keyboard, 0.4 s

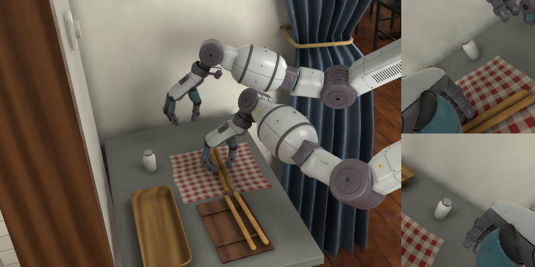R -135 945 1657, 0 100 0, -98 0 -19, 39, tips 22 28 153, 30 88 155, 6 88 154. L -22 1035 1492, -2 100 0, 98 2 20, 32, tips 21 -31 153, 30 -82 155, 6 -83 155. Base. Camera 1912, -4 52 85, 100 9 0

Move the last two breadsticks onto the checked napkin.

L> d4 r28 s22 z3 thumb 0 -2 0 index 0 -1 0 middle 0 -1 0
